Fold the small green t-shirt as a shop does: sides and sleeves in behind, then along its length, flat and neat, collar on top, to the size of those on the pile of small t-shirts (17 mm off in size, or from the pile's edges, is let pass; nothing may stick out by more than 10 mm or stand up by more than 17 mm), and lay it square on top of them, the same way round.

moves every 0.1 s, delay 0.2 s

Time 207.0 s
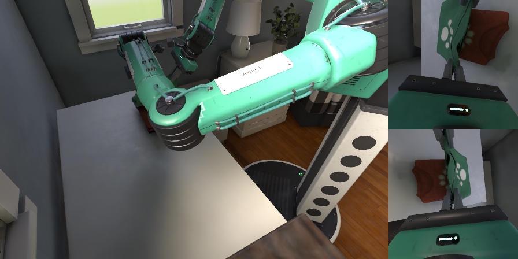C542 R476616453443582509455459579006e539523519 L449618438488592538546539420007e496571331

R506508492506501504500 L507509492505500503500
R506508493506500504500 L506507493505500504500
R506508493506500503500 L505507493506500504500
R506508493505500503500 L505507494506500503500
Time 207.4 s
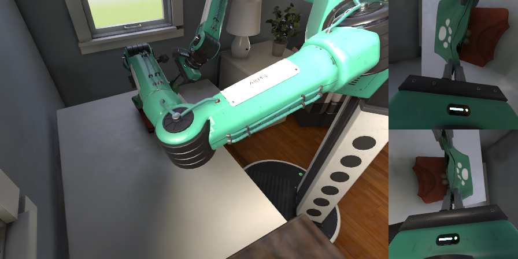C542 R478620448439577517458450576006e536526512 L451622434484587546544548424007e500574323

R505506494505500503500e495503484 L505507494505500503500
R505506495505500503500 L505506495505500503500
R505505495505500503500 L504504496505500503500
R504504496504500503500 L504504496504500503500
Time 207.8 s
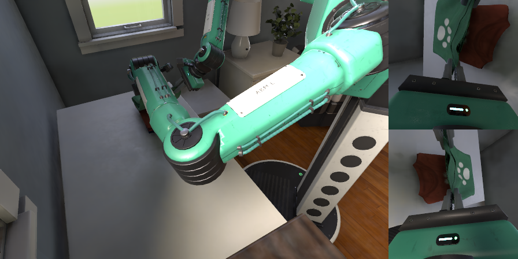C542 R480624446436574522459444572006e534528506 L453625432481583552542555428007e503576318

R504504497503500502500 L504503496503500502500
R503504498503500502500 L504503497503500502500
R502502499
L501500500
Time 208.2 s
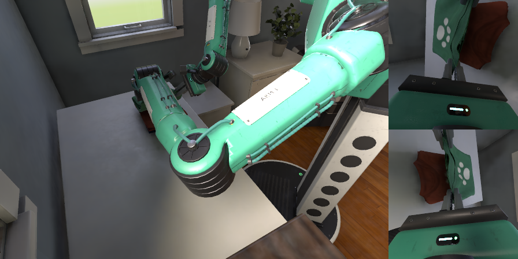C542 R481626444434570526461438568006e532530500 L454627429478579557540561431007e507578314

hold
hold
hold
hold
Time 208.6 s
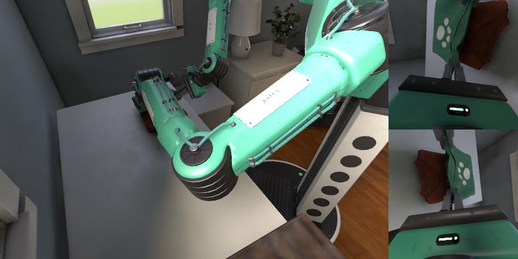C542 R481627443433569527462437567006e532530499 L454628429477578558539562432007e508579313

hold
R502500499501500500500 L502500500501501501500
R503501498502500501500e499509500 L503501499503501502500
R504503497503500502500e498517498 L504502498504500502500
R504504497504500503500e498518498 L504503498504500502500
R504505497505500503500e498515495 L503504497504500503500
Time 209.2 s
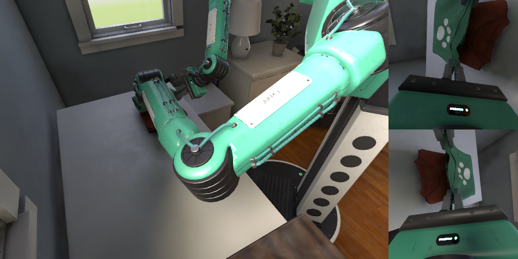C542 R482627443433568528462436566006e531532499 L455628429476576560538564433007e508579312

R504506497505500503500e498515492 L503506496505500503500
R503506496506500504500e497518491 L503505496506500503500
R504506496506501504500e498519490 L504506496506500504500e505500496
R505507496506500504500e499518488 L504507496506500504500e509505492
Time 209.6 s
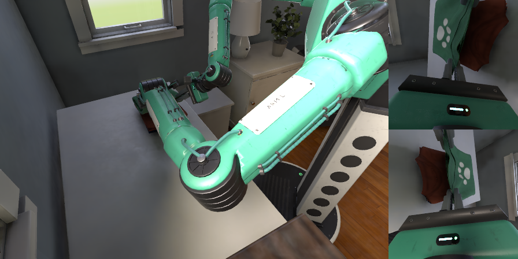C542 R483630441430564532465430562006e531539496 L456631427474571565535570438007e511581308

R504509495506500504500e499519488 L505508496507500504500e510508492
R503508496507500504500e500519488 L504506496507500504500e509506493
R504508496507500504500e500520487 L504507496507500504500
R504508496506500504500e501520489 L504508496507500504500
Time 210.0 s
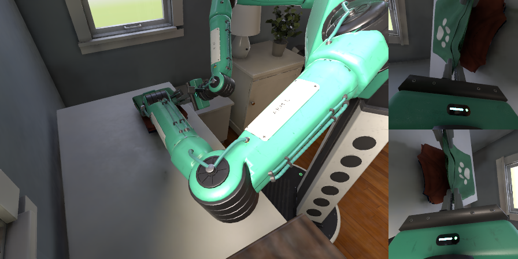C542 R484634439427556539470422554006e530549490 L457635425470562572531578446007e517583304

R504508496506500504500e502521490 L503508497506500504500
R504508497507500504500e502519489 L503507498506500504500
R503509498506500504500e502518490 L503508498506499504500
R502508498505500504500e503519493 L503507498506499504500
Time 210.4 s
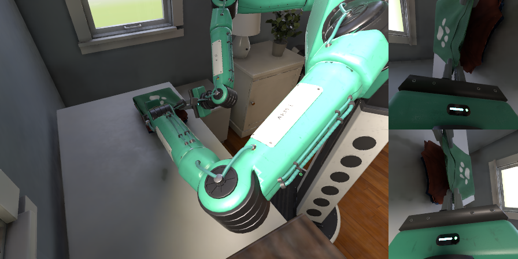C542 R485638437424547544474415546006e530557486 L458638423467553578526585453007e520585301

R503506498505500503500e503517493 L503506498506500503500
R503506499505500503500e503516493 L503505499505500503500
R503505498505500503500e504517495 L503505499504500503500
R502504499504500502500e504514497 L503504500503500502500e484480504
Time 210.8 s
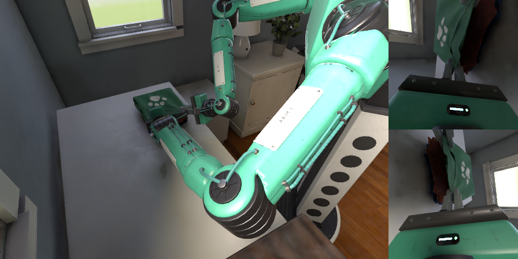C542 R486641436422540547478411539006e531563483 L459642422464545582522589461007e521585300

R502503500502500502500e503511498 L502502500502500501500e483478505
Re502507499 L503501500501500501500e489486503
R502500500
hold
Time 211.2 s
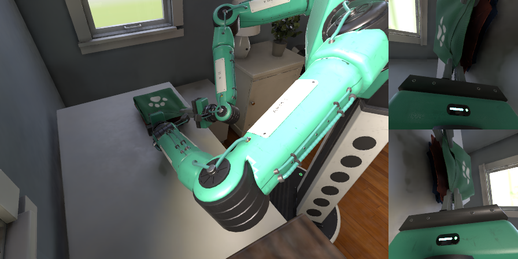C542 R486643435420535549481408534006e533568482 L459644421463539584519592466007e516579301

R501500500
hold
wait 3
R501499501500500500512 L502499501500500500511
Re501503502
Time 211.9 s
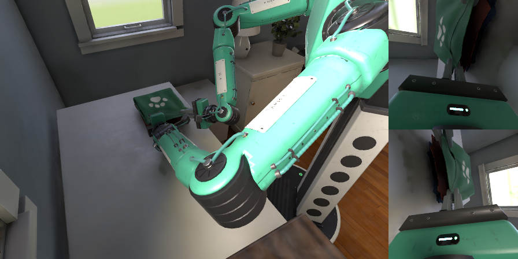C542 R486644435420535550481408534006e533569482 L459644421463539584519592466007e516578301

R501499500e502506504 L502499501
Re502507504
hold
hold
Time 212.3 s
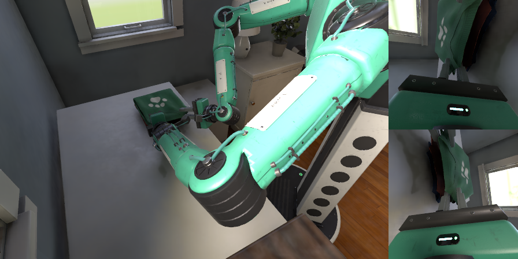C542 R486643435420534550481408534017e533570483 L459644421463539584519592466018e515577302

R501499500e502506504
R502499500e503509506 L502498500
R504499499500500500500e503509504 L503498499
R506499498e503509503 L504498496
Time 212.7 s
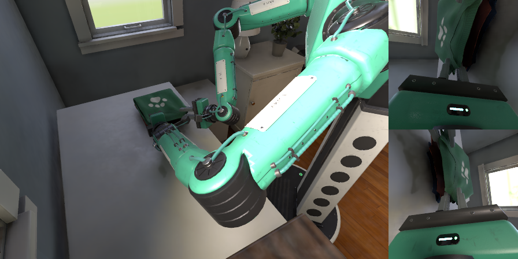C542 R486643435420535550481408534017e534573485 L459644421463539584519592466018e515577301

R507498497e503508502 L504497495
R508498497e503507501 L504497494
R508498497 L505497494
R509498496 L506497493
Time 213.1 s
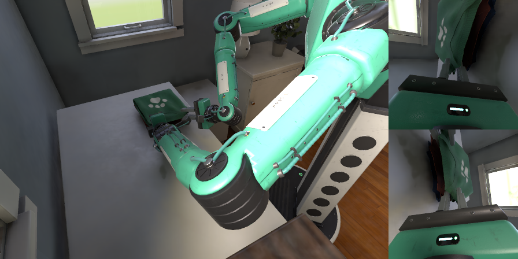C542 R489643434420534550481408534017e535576486 L460643419463539584519592466018e516575300

R509498495 L506497493
R509497495 L506497493
R509497496 L506497493
R509498496 L505496493
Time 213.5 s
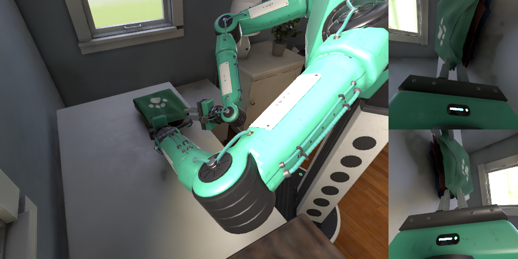C542 R492642432420535550481408534018e535577485 L462643415463539584519592466018e517573298

R509498496 L505496493
R509497496 L505497493
R508497496 L505497494
R507498497 L505497495
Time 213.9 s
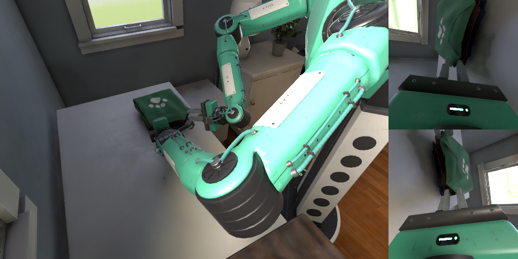C542 R496642429420535550481408534018e536578483 L463642411463539584519592466018e518570295

R507498497 L505498495
R506498497 L504498496
R505498498 L503498497
hold
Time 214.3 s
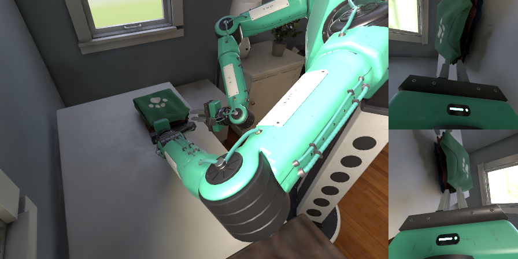C542 R498641428420535550481408534018e536579482 L465641409463539584519592466018e519568293

hold
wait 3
R501500501 L503499502
hold
R501499501 L502499502
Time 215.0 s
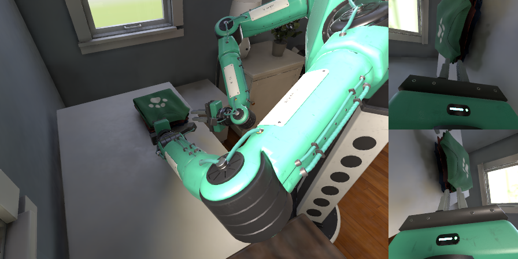C542 R499641427420535550481408534018e536579482 L465641408463539584519592466018e520568293

hold
hold
R500497502498501499500 L501496502499500499500
R500494503497502498503 L500494503497500498500
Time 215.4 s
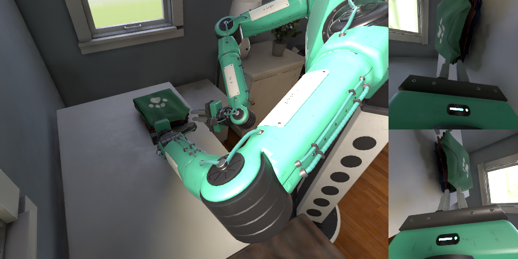C542 R499641428420535550481408534018e536579482 L465641409463539584519592466018e520568293

R499493504496502497500e498494507 L499493504496500498500
R499492504495502497500e497492508 L500493505495500498503
R498491504495502496500e498494511 L501491507494501497500
R499491504495502495500 L501491505494501497500e507515500
